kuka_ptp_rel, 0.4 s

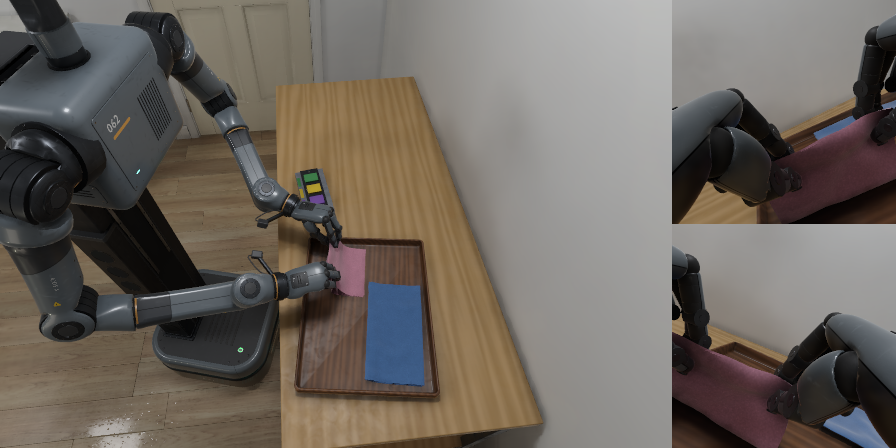R joints -12 22 -31 95 -54 -1 85, 509 -70 84, 46 43 -78, 81 15 56, 0, tips 17 36 124, 24 52 125, 6 49 125, -14 43 56. L joints 2 33 -56 96 -69 -39 120, 495 30 82, 56 -31 -77, -82 -6 -57, 0, tips 17 -35 124, 24 -52 125, 6 -49 126, -14 -42 56. Torso joints 766. Base. Camera 606 -528 953, -11 58 -81, 99 17 -1

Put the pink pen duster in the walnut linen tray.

R: PTP_REL {A1 -5.58, A2 -10.77, A3 8.04, A4 -3.42, A5 -7.32, A6 10.12, A7 -4.71}
L: PTP_REL {A1 -0.58, A2 -0.32, A3 -1.21, A4 -2.86, A5 -6.70, A6 -1.00, A7 6.01}
SET_torso({t1 1.0})
